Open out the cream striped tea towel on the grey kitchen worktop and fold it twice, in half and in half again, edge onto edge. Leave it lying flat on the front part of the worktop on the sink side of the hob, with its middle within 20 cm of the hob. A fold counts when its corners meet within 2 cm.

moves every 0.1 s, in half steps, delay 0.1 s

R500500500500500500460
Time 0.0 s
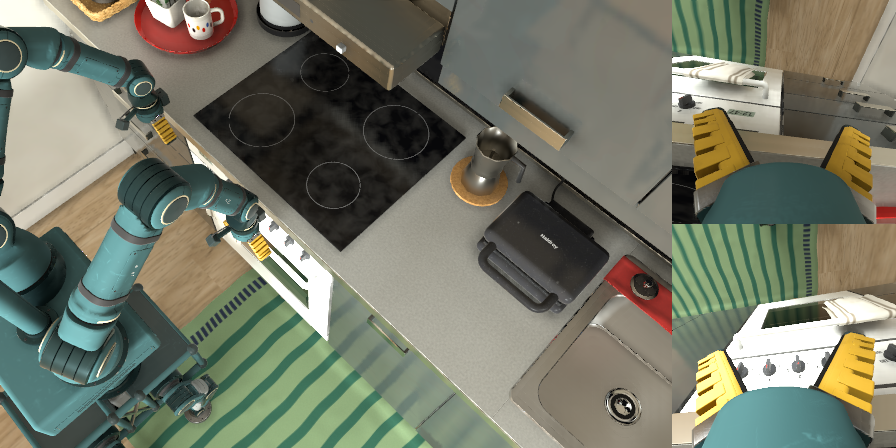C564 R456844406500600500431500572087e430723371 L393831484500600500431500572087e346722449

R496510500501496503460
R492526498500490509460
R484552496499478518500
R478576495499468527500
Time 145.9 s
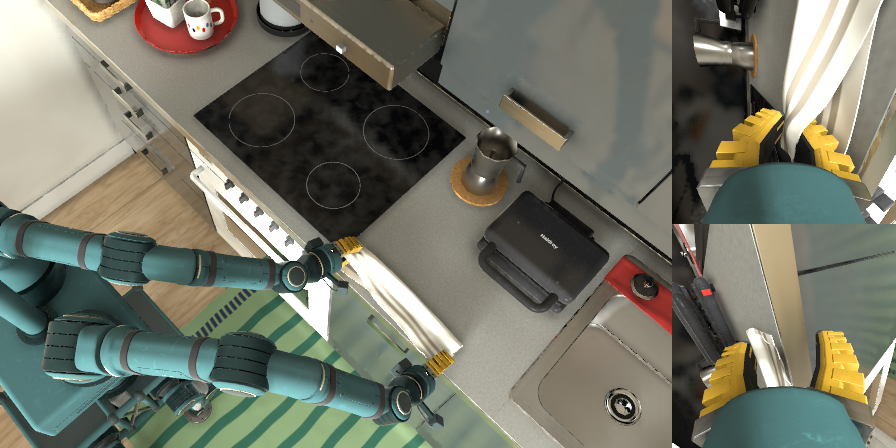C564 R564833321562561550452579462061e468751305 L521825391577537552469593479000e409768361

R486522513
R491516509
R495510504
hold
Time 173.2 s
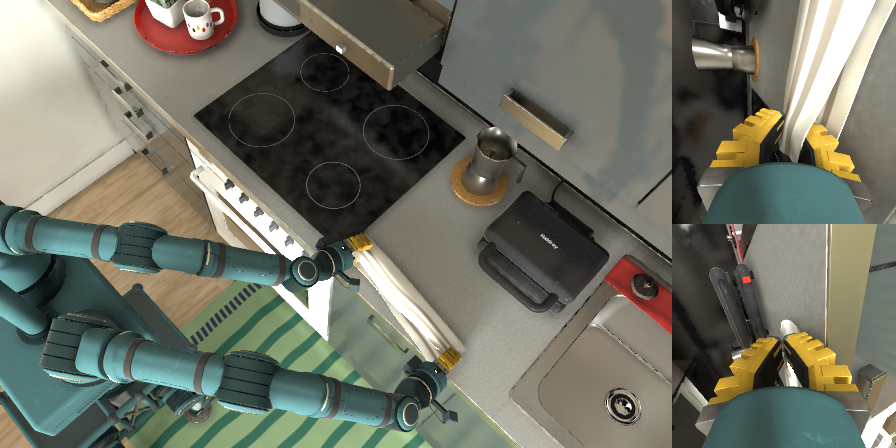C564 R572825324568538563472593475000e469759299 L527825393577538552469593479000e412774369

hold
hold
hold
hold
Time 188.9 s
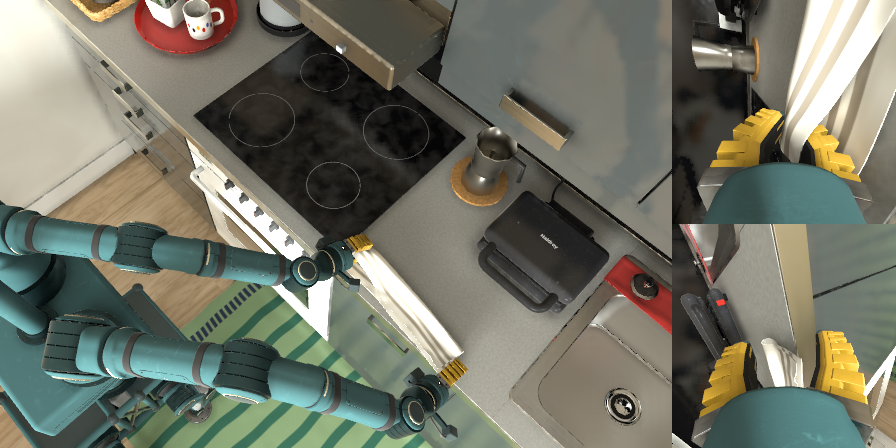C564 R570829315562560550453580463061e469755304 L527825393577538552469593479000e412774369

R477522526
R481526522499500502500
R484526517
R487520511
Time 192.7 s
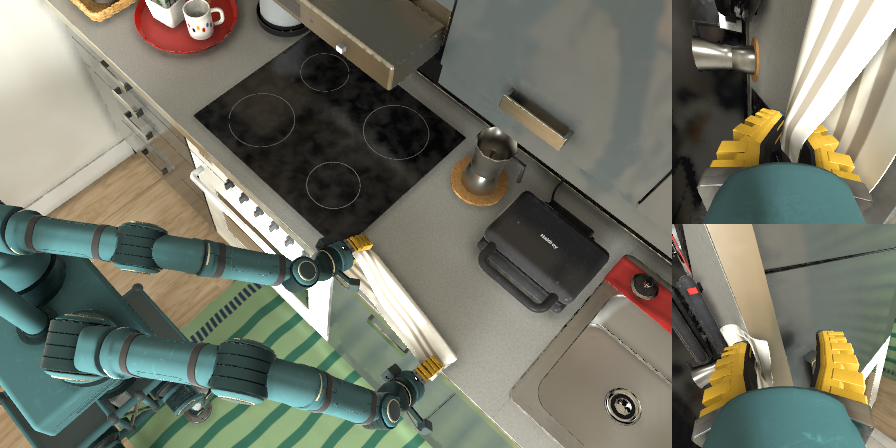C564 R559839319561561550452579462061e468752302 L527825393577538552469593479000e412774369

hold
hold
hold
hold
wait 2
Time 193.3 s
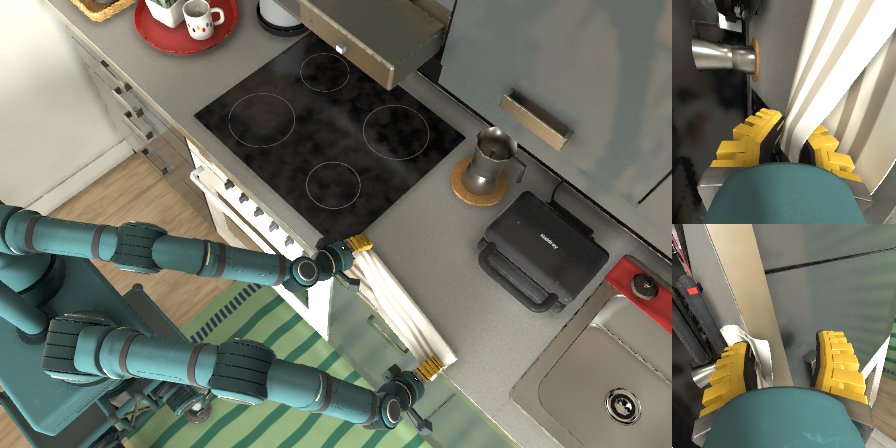C564 R559839319561562550452579462061e468752302 L527825393577538552469593479000e412774369

hold
hold
hold
hold
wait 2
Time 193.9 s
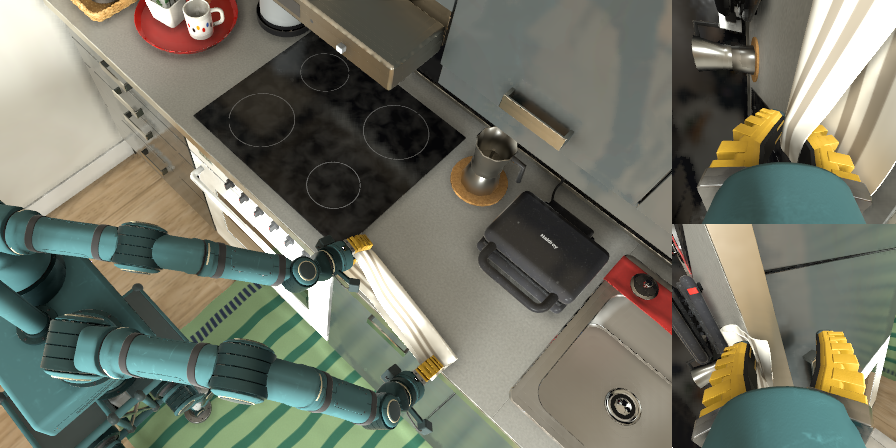C564 R559839319561562550452579462061e468752302 L527825393577538552469593479000e412774369

hold
hold
hold
hold
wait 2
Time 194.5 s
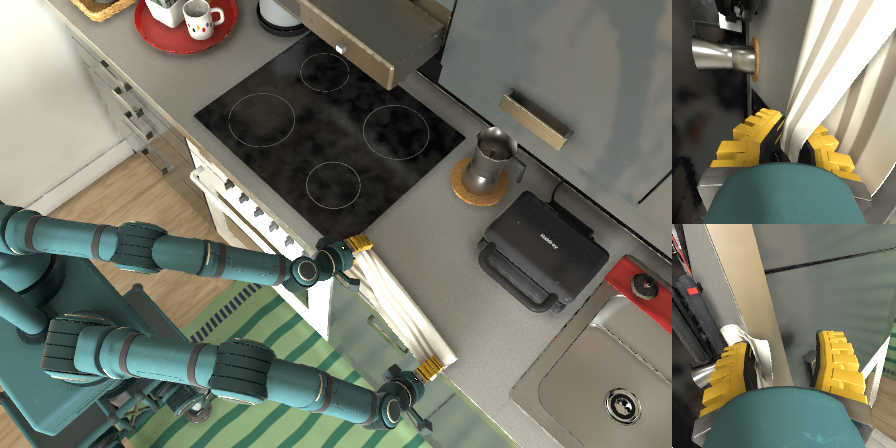C564 R559839319561562550452579462061e468752302 L527825393577538552469593479000e412774369

hold
hold
hold
hold
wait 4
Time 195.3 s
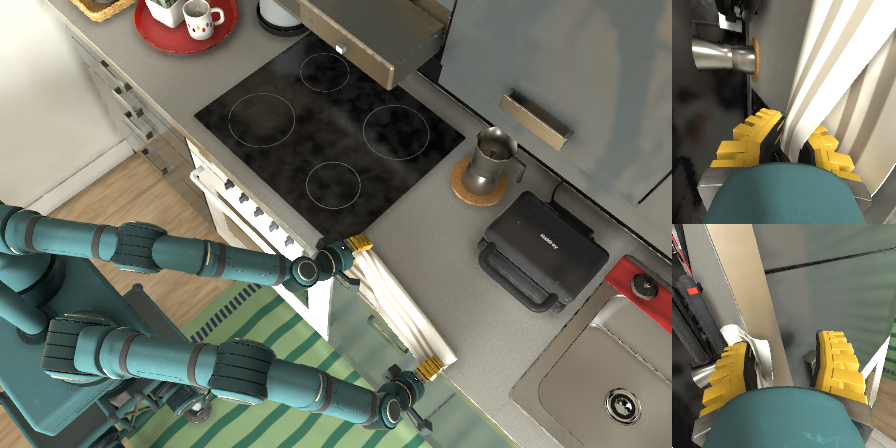C564 R559839319561562550452579462061e468752302 L527825393577538552469593479000e412774369

hold
hold
hold
hold
hold
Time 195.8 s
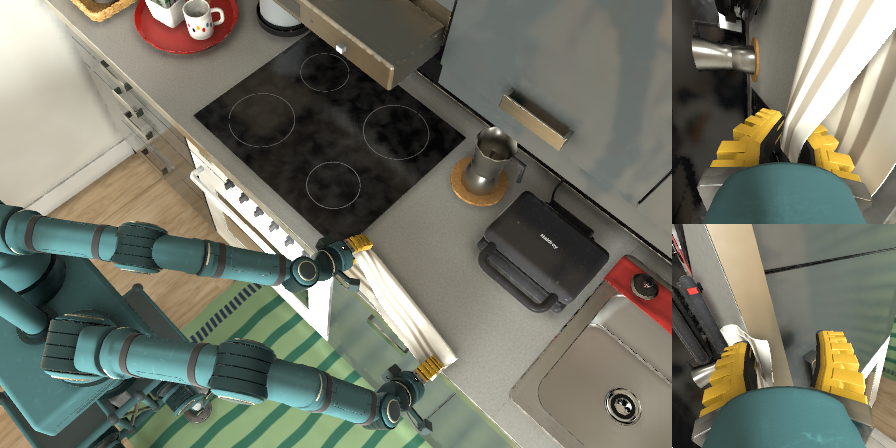C564 R559839319561562550452579462061e468752302 L527825393577538552469593479000e412774369

hold
hold
hold
hold
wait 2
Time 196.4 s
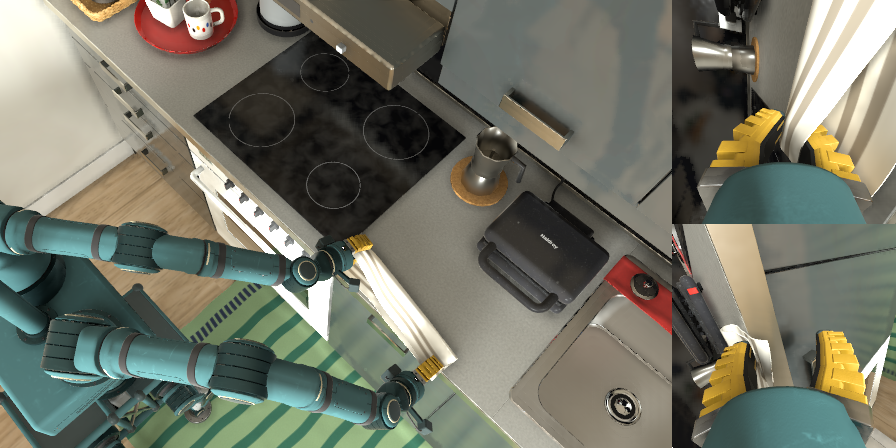C564 R559839319561562550452579462061e468752302 L527825393577538552469593479000e412774369

hold
hold
hold
hold
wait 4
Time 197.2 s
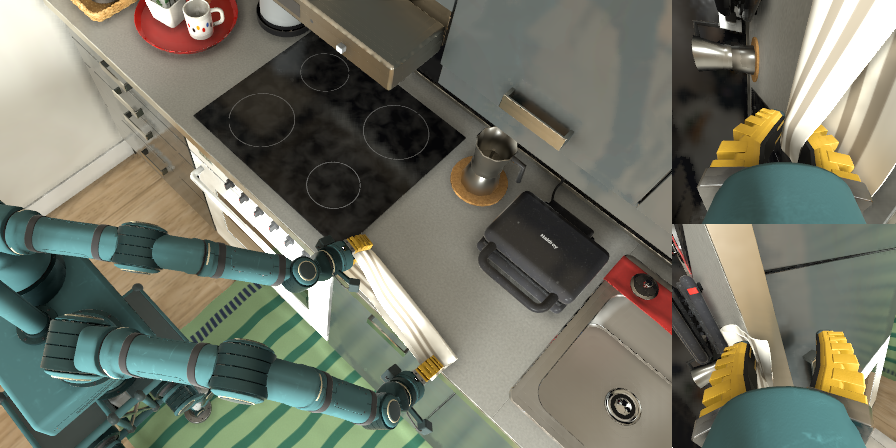C564 R559839319561562550452579462061e468752302 L527825393577538552469593479000e412774369

hold
hold
hold
hold
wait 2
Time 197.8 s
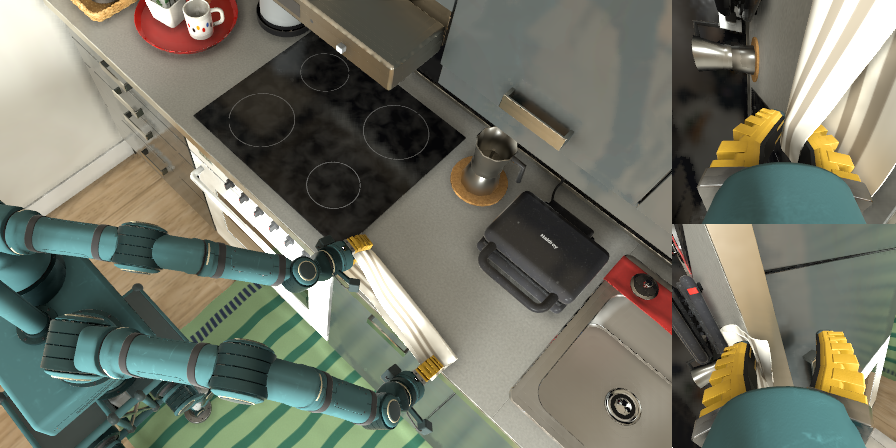C564 R559839319561562550452579462061e468752302 L527825393577538552469593479000e412774369

hold
hold
hold
hold
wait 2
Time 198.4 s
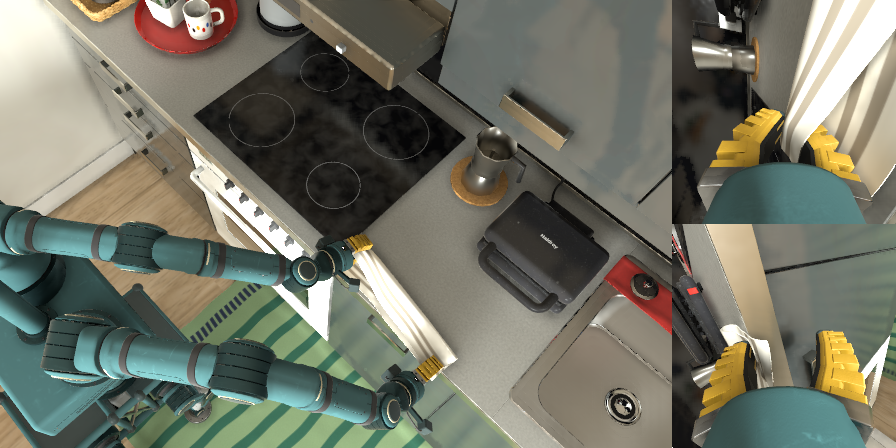C564 R559839319561562550452579462061e468752302 L527825393577538552469593479000e412774369

hold
hold
hold
hold
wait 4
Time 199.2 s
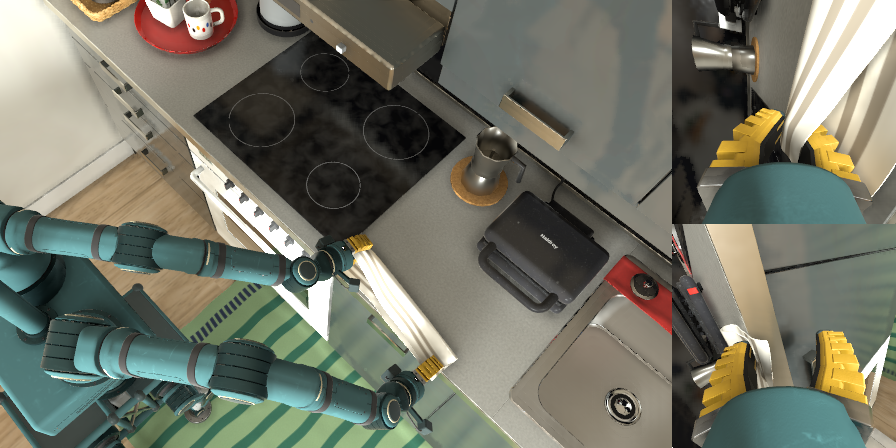C564 R559839319561562550452579462061e468752302 L527825393577538552469593479000e412774369

hold
hold
hold
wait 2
R502492501503500495491
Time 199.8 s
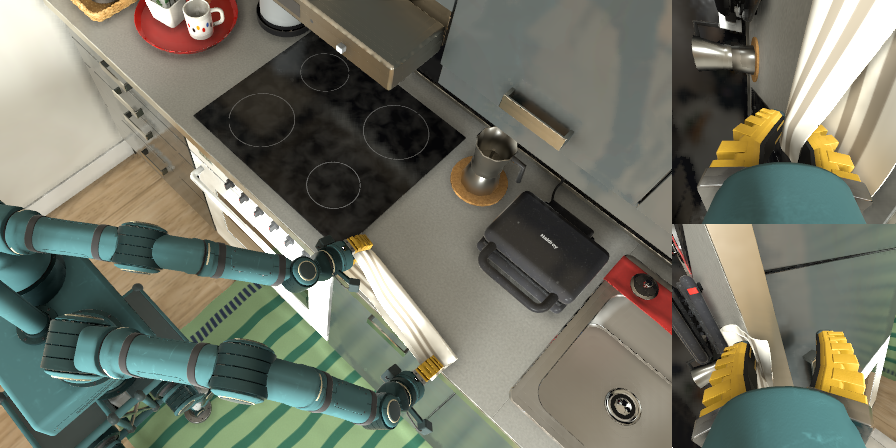C564 R559839319561562550452579462061e468752302 L527825393577538552469593479000e412774369

R504484505506500489477
R508480506509500487500
R508482506510500485461
R507484504513500484500
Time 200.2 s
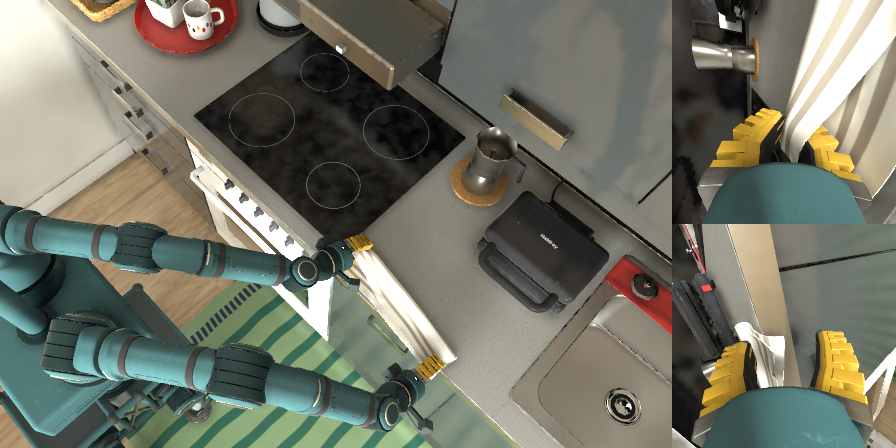C564 R561836320565555553458584466058e467751300 L527825393577538552469593479000e412774369

R505484503514500483460
R504484505514500483474
R503484504513500484500
R502488501507500490500
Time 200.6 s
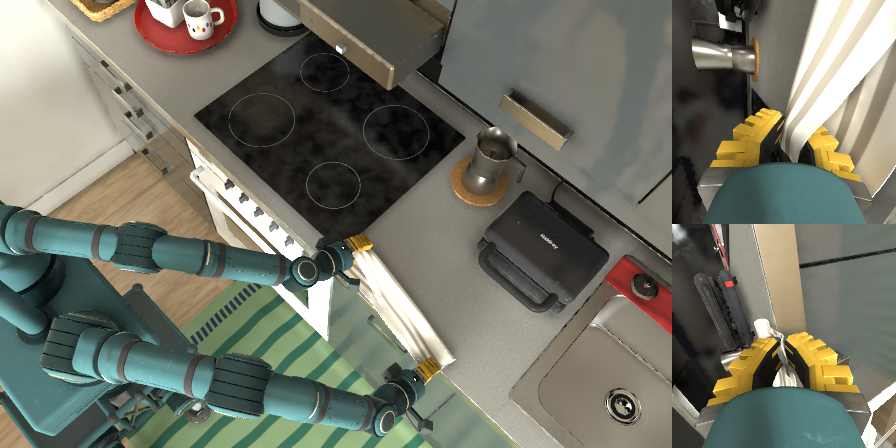C564 R562832321571541557468591474001e467753297 L527825393577538552469593479000e412774369

hold
R502498501501500498500
hold
R500494500
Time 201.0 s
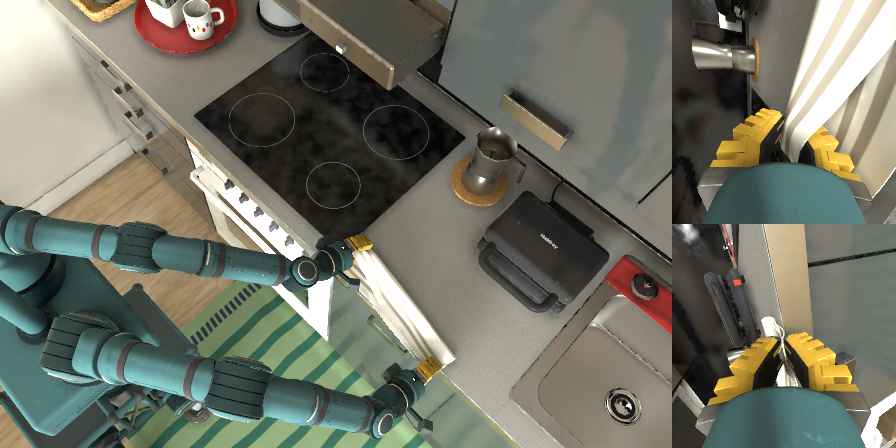C564 R562831321572538558471593476001e466753296 L527825393577538552469593479000e412774369

R502486501
R505476503
R511472506
R520474513
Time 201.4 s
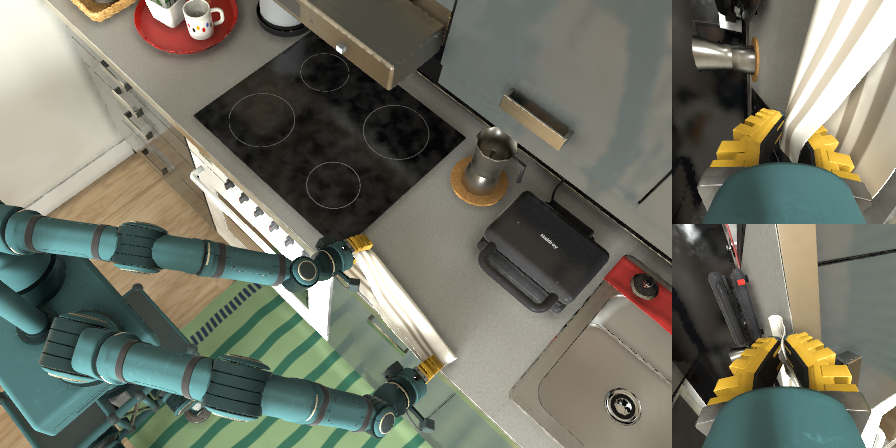C564 R562828321572538558471593476001e466752296 L527825393577538552469593479000e412774369

R531480519
R538492523
R543496525
R544498528
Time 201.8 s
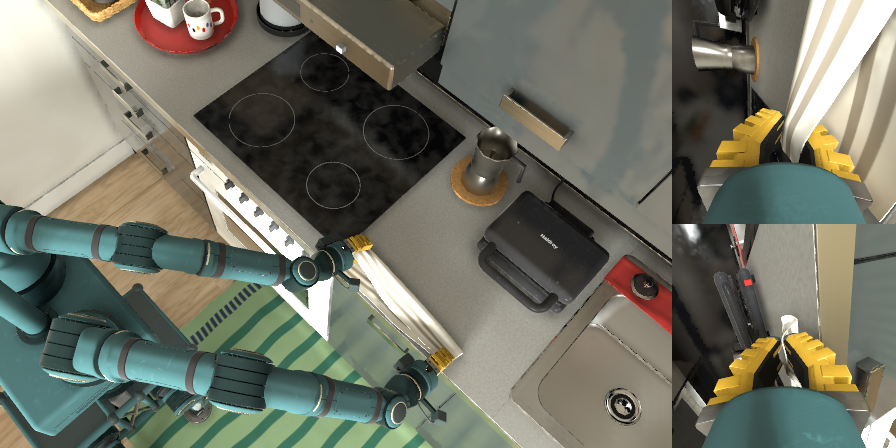C564 R569825325572538558471593476001e467753298 L527825393577538552469593479000e412774369

R541498524
R533500520
R523500512
hold
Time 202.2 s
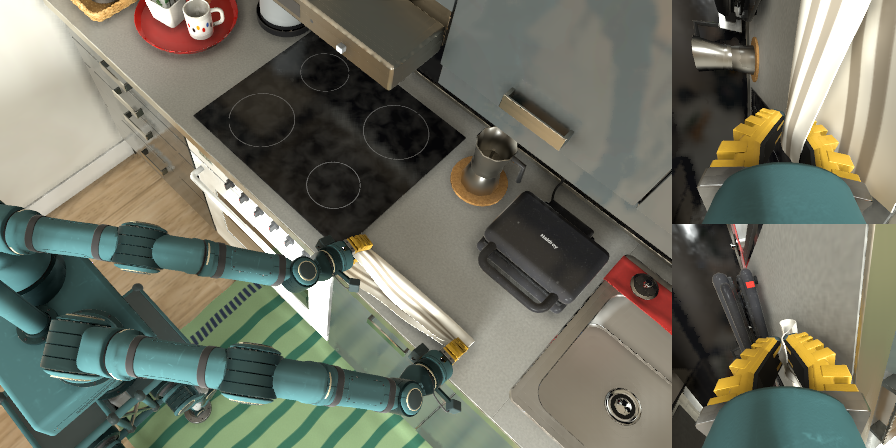C564 R577824330572538558471593476001e471759303 L527825393577538552469593479000e412774369

hold
R500500500
R500500500
hold
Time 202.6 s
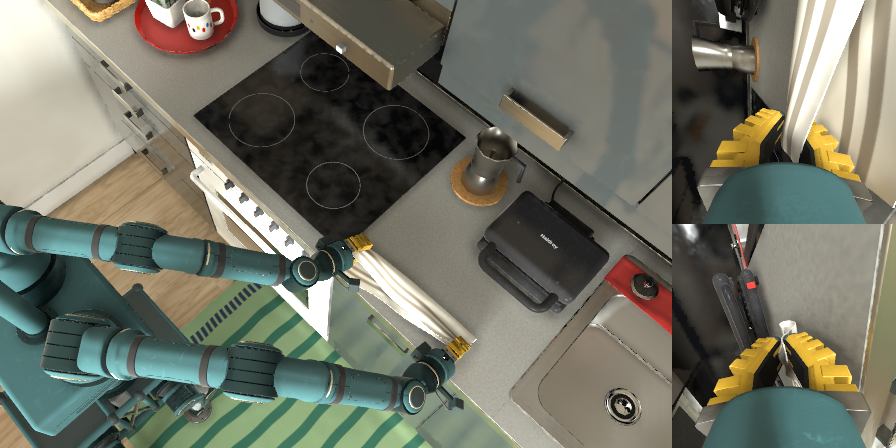C564 R577824330572538558471593476001e471760304 L527825393577538552469593479000e412774369

hold
hold
hold
hold
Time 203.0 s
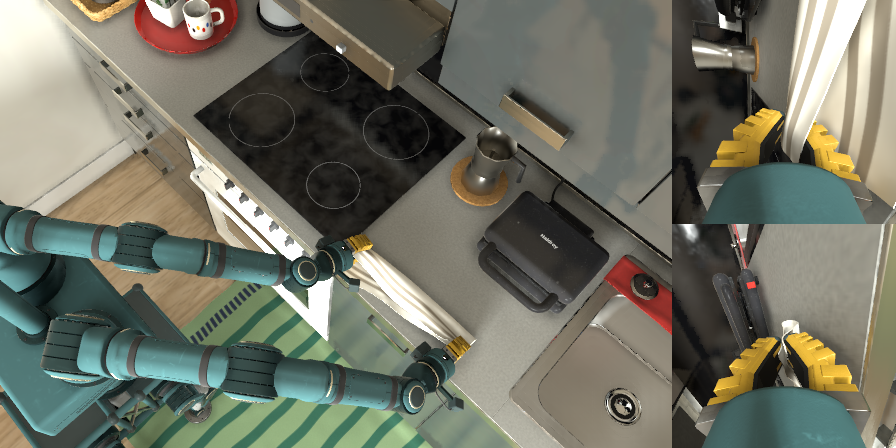C564 R577824330572538558471593476001e471760304 L527825393577538552469593479000e412774369

hold
hold
hold
hold
hold
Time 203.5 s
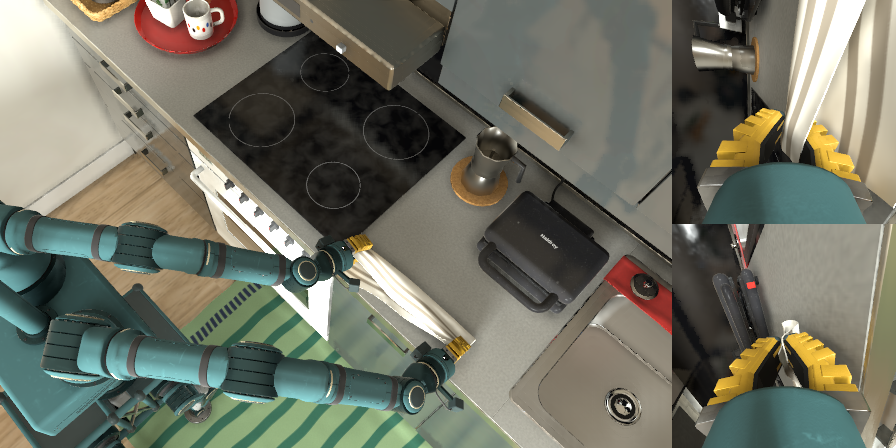C564 R577824330572538558471593476001e471760304 L527825393577538552469593479000e412774369

hold
hold
hold
hold
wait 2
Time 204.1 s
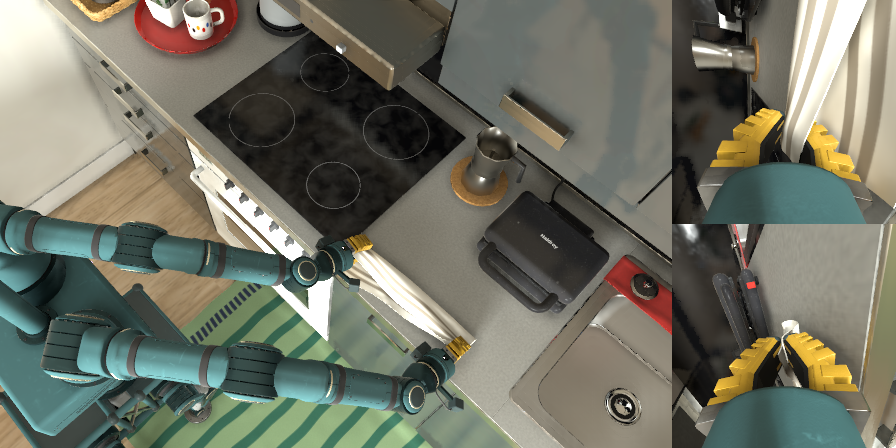C564 R577824330572538558471593476001e471760304 L527825393577538552469593479000e412774369

hold
hold
hold
hold
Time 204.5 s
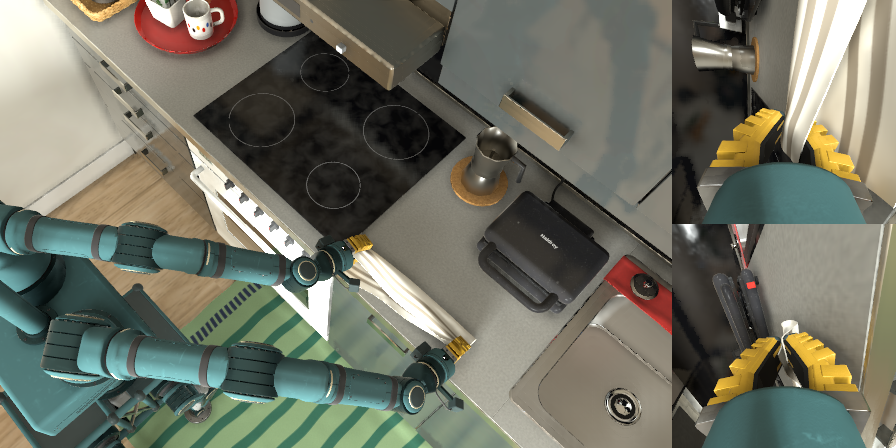C564 R577824330572538558471593476001e471760304 L527825393577538552469593479000e412774369

hold
hold
hold
hold
hold
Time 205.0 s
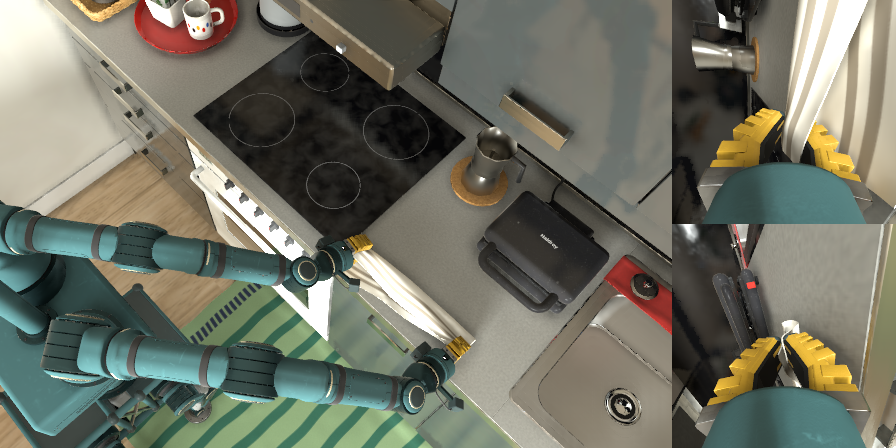C564 R577824330572538558471593476001e471760304 L527825393577538552469593479000e412774369

hold
hold
hold
L500498500
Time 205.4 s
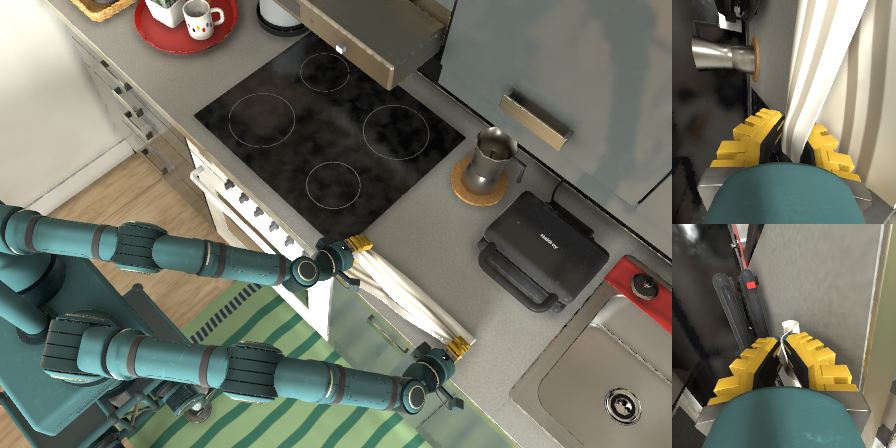C564 R577824330572538558471593476001e471760304 L527825393577538552469593479000e412774369

L504492505500504500500
L510484507500508500500
L518480517500512500500
L525478520500516500500
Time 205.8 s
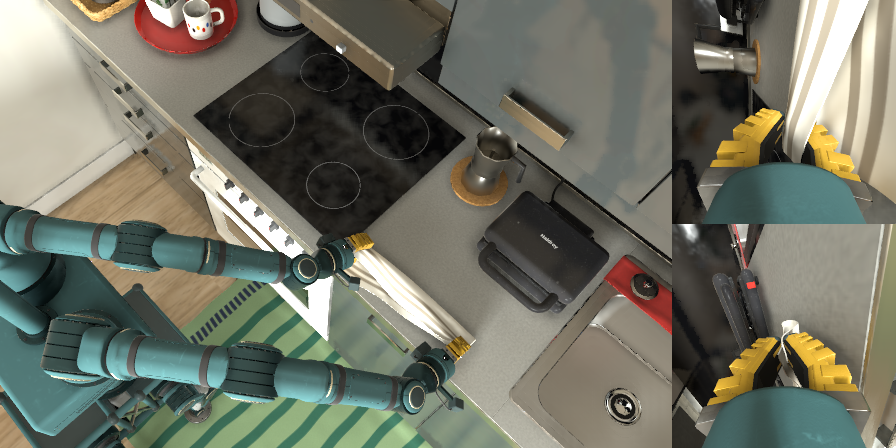C564 R577824330572538558471593476001e471760304 L528824393578538550468593480000e412773370

L524486519500516500500
L517494514500512500500
L501502498500502500500
L486506488500492500500
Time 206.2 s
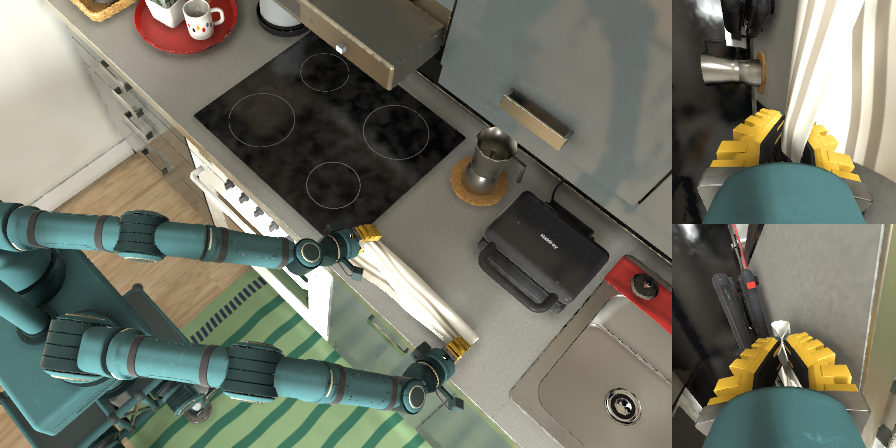C564 R577824330572538558471593476001e471760304 L532821397583538542466593483000e413773375

L478512481500486500500
L475518482500484500500
L483520486500486500500
L488516489500490500500
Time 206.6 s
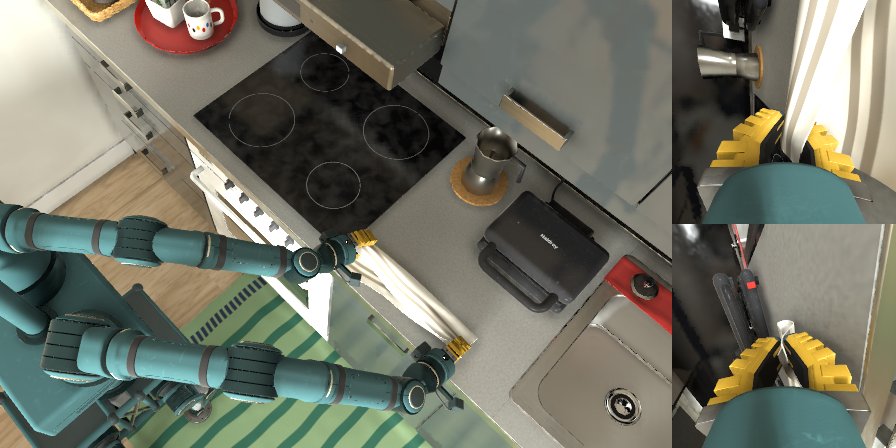C564 R577824330572538558471593476001e471760304 L529823394579538548468593480000e412773371

L494508494
hold
hold
hold
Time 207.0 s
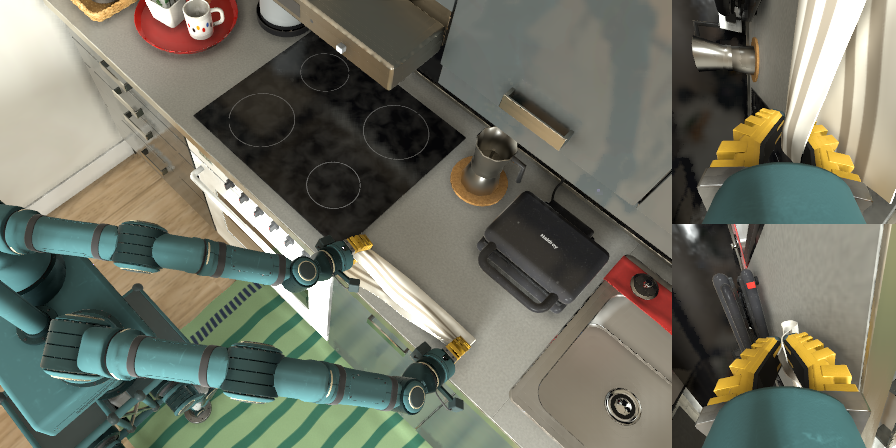C564 R577824330572538558471593476001e471760304 L527825392577538552469593479000e412774369

hold
L500500500
hold
hold
hold
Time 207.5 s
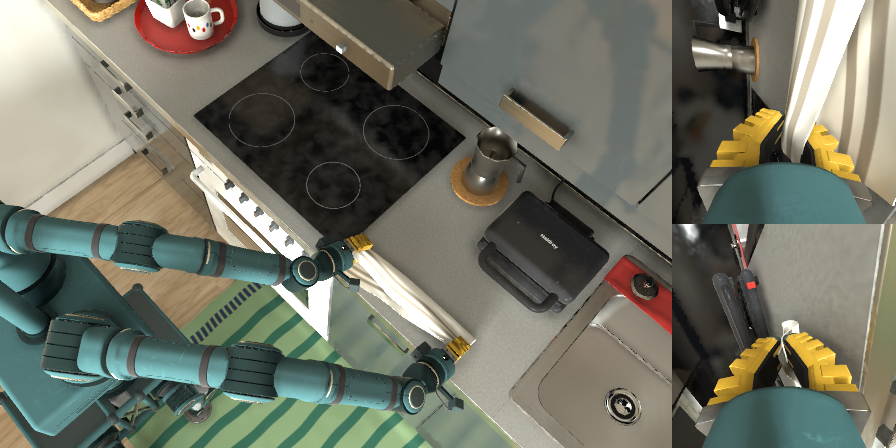C564 R577824330572538558471593476001e471760304 L527825393577538552469593479000e412774369

hold
hold
hold
hold
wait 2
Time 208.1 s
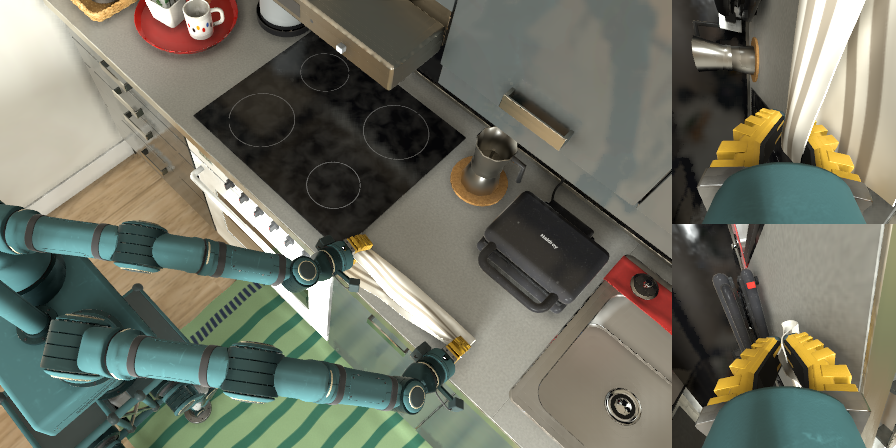C564 R577824330572538558471593476001e471760304 L527825393577538552469593479000e412774369

hold
hold
hold
hold
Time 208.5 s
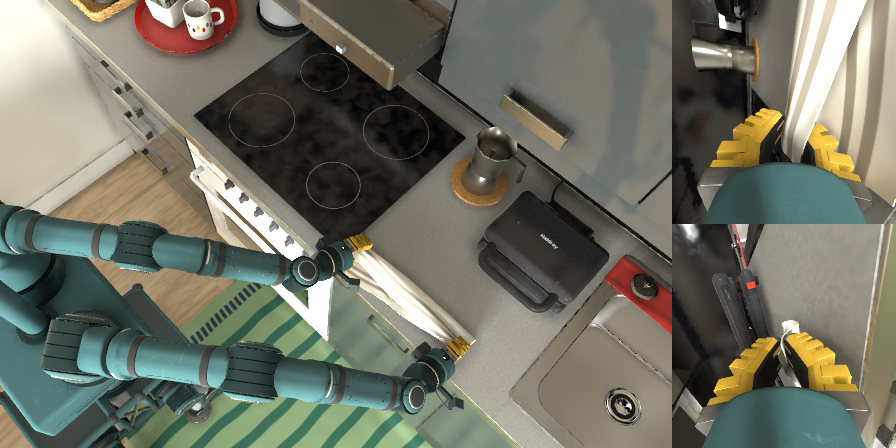C564 R577824330572538558471593476001e471760304 L527825393577538552469593479000e412774369

hold
hold
hold
hold
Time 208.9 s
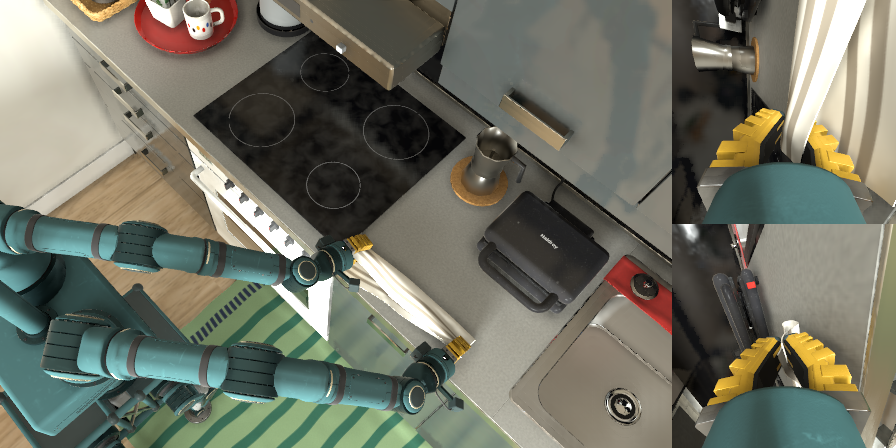C564 R577824330572538558471593476001e471760304 L527825393577538552469593479000e412774369

hold
hold
hold
hold
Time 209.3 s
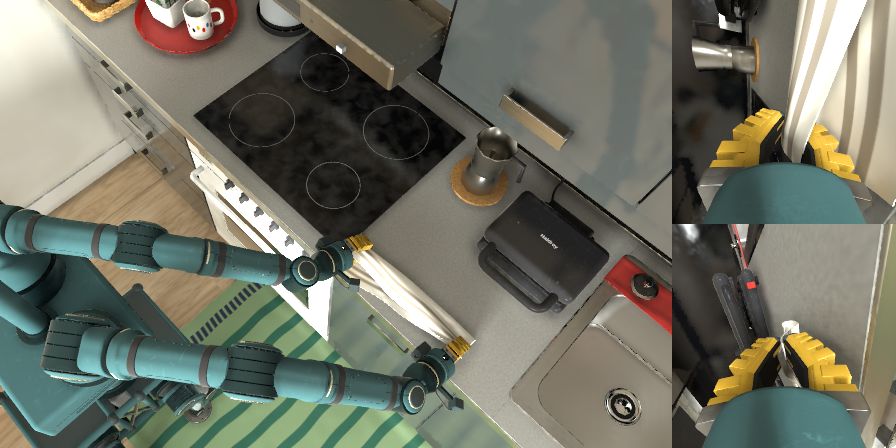C564 R577824330572538558471593476001e471760304 L527825393577538552469593479000e412774369

hold
hold
hold
hold
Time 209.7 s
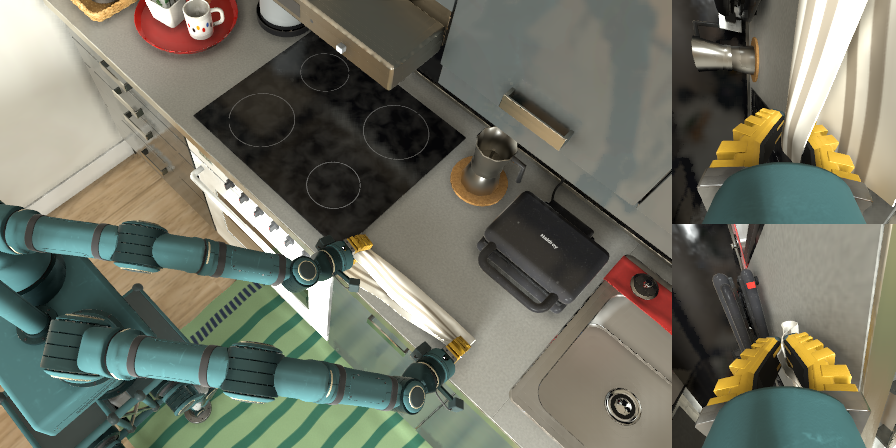C564 R577824330572538558471593476001e471760304 L527825393577538552469593479000e412774369

hold
R494500506 L503496504500502500500
R491502513499500502500 L506492506500504500500
R485504519 L512486511500508500500
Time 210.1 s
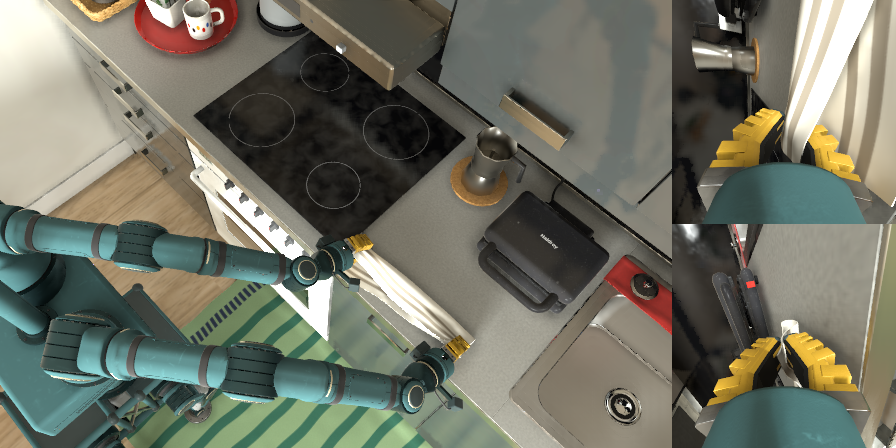C564 R577824331572538558471593476001e471760304 L527825393577538551469593479000e412774370

R483504523499500502500 L519484515500512500500
R487504516499500502500 L525486520500516500500
L526490523500518500500
R499502502 L524492519500516500500
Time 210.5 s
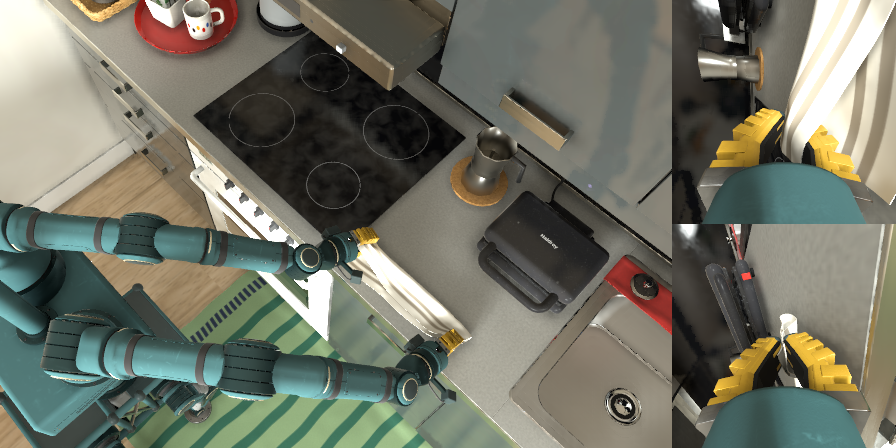C564 R574825334572539557470592475001e470757304 L531822396581538544467593482000e412773374

L516496513500510500500
L501500498500500500500
L488506489500490500500
L481512481501484498500
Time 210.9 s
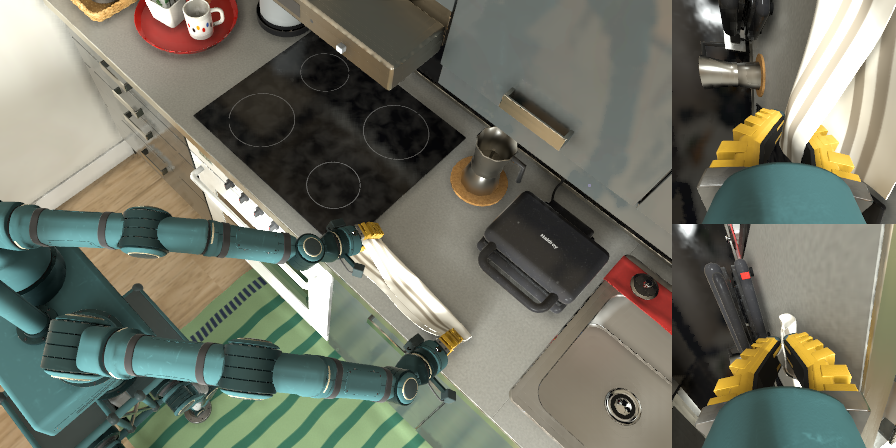C564 R574825335572539558470592475001e470757304 L533821398583538541466593484000e413775378

L477518483500482500500
L482518488500486500500
L489512492500490500500
L494508494500494500500
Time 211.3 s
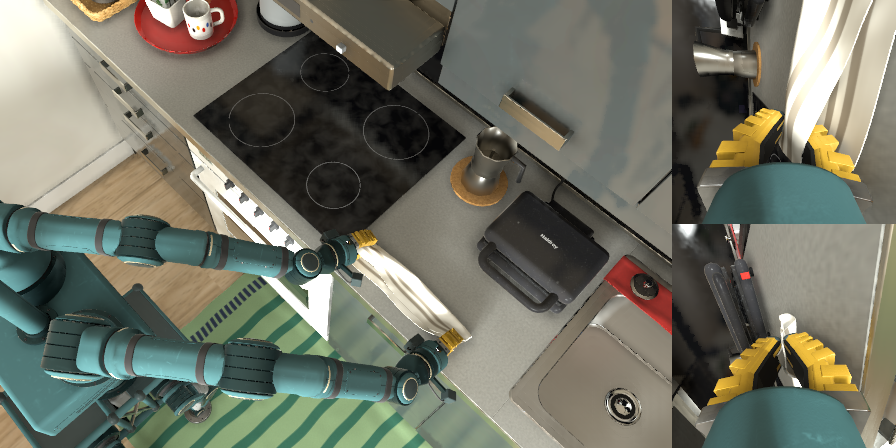C564 R574825335572539558470592475001e470757305 L529824395579537549468593480000e413775373

hold
hold
hold
hold
hold
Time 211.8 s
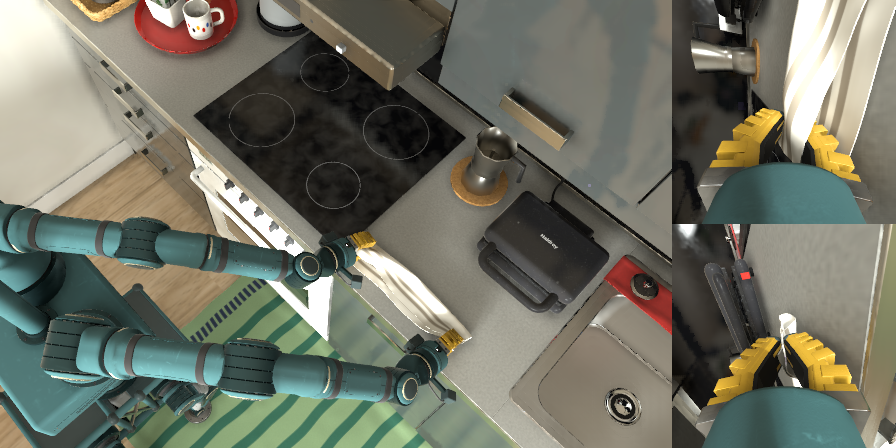C564 R574825335572539558470592475001e470757304 L529825394578538551468593480000e413776372

hold
hold
hold
hold
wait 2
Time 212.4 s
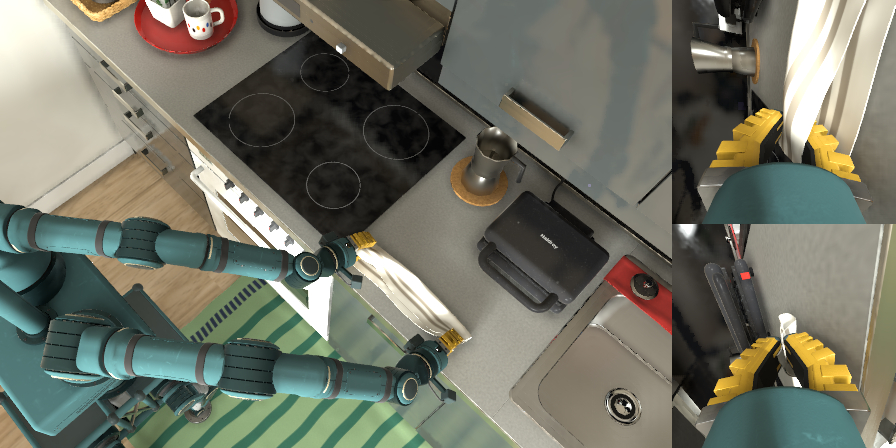C564 R574825335572539558470592475001e470757304 L529825394578538550468593480000e413776372

hold
hold
hold
hold
hold
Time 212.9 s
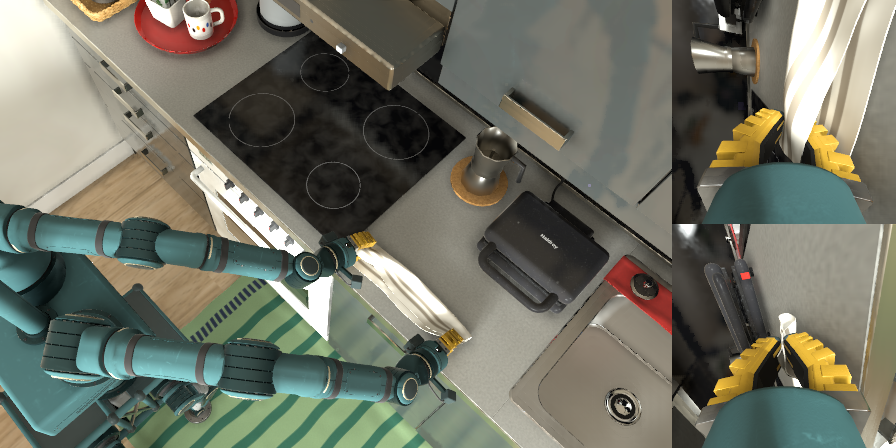C564 R574825335572539558470592475001e470757304 L529825394578538550468593480000e413776372

hold
hold
hold
hold
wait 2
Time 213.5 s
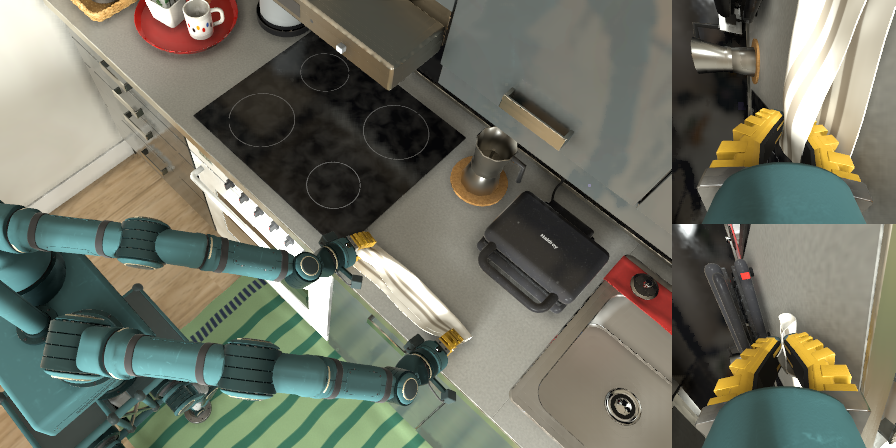C564 R574825335572539558470592475001e470757304 L529825394578538550468593480000e413776372

hold
hold
hold
hold
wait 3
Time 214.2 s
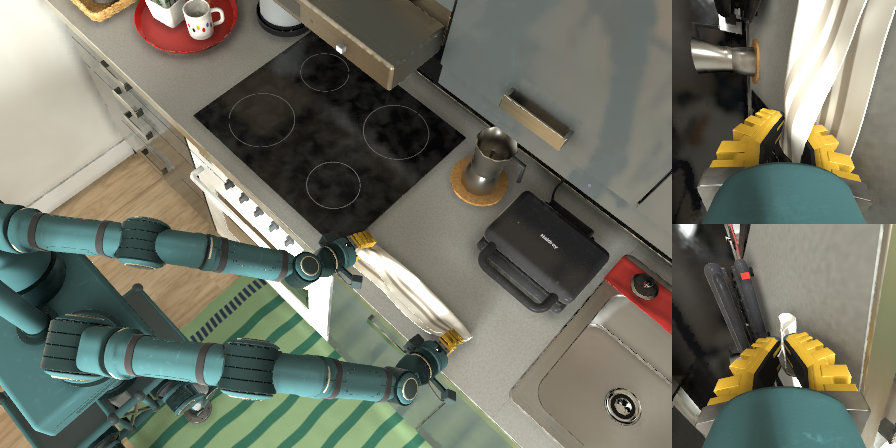C564 R574825335572539558470592475001e470757304 L529825394578538550468593480000e413776372

hold
hold
hold
L496500498
L492500494500498500500
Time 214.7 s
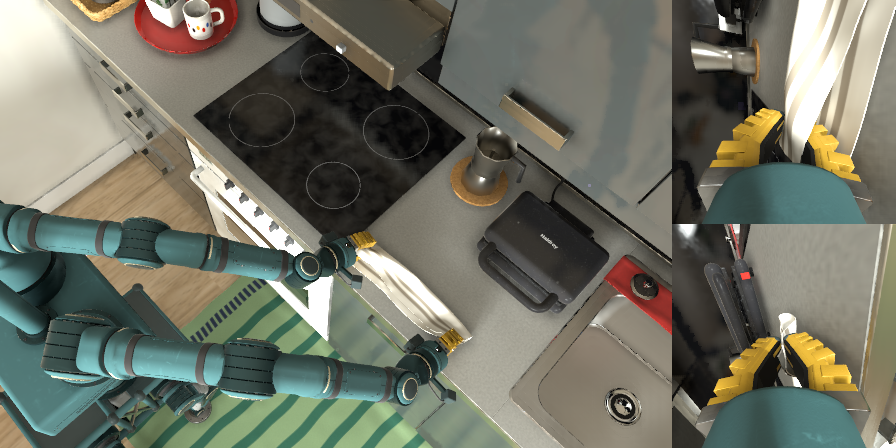C564 R574825335572539558470592475001e470757304 L529825394578538550468593479000e413776372

L490498490
L491498491500496500500
L496498495e497500485
Le497502489
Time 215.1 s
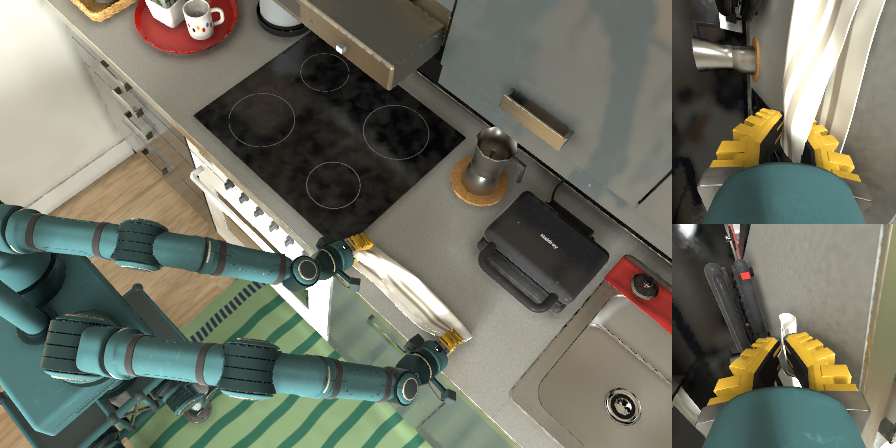C564 R574825335572539558470592475001e470757304 L527825393577538552469593479000e412774370

hold
hold
hold
hold
hold
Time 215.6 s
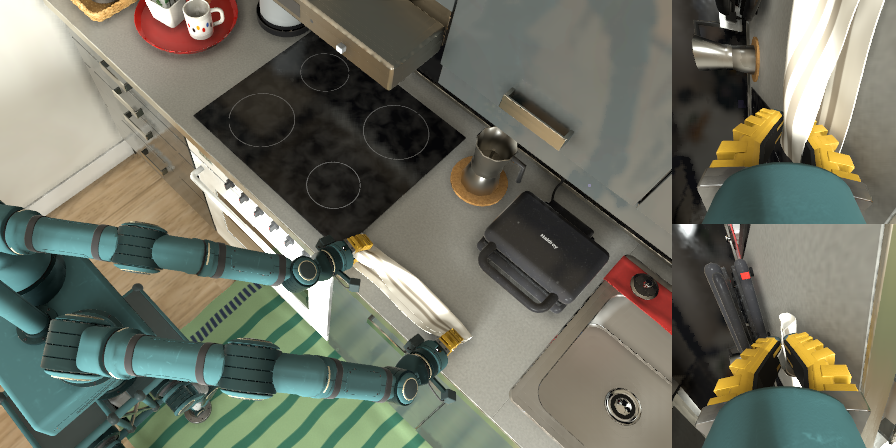C564 R574825335572539558470592475001e470757304 L527825393577538552469593479000e412774369

L500500500500500500517
hold
hold
hold
hold
